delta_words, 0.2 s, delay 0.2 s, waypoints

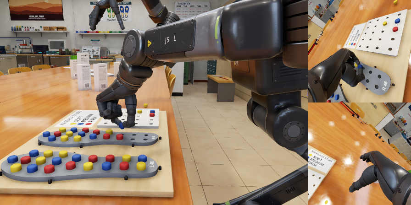R -180 -93 900, 0 100 0, -100 0 6, 96, tips 15 -12 123, 21 106 124, 4 106 125, -13 107 122, -28 104 102. L -83 190 540, 0 100 0, 72 0 -69, 4, tips 18 -33 106, 18 -60 109, 6 -45 63, -10 -43 56, -22 -41 51. Camera 230, 0 22 97, 100 -1 0

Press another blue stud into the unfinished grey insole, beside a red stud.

R right 0 tipaway 0 L left 1 down 4 tipaway 0 close 4t500494497i501508496m500501500r501500500l501501501
